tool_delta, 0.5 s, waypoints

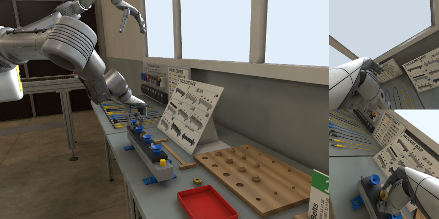R -137 320 1021, 1 100 -2, 65 0 76, 21, tips 14 25 134, 17 77 136, 7 47 80, -11 43 71. L -159 -92 1338, 0 100 0, -84 0 -54, 104, tips 9 10 133, 25 -112 135, 6 -113 135, -11 -113 131. Camera 415, -1 24 97, 100 5 0

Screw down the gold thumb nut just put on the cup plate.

R500499500499501457501t499499500i500500500m500500500r500500500 L500500501
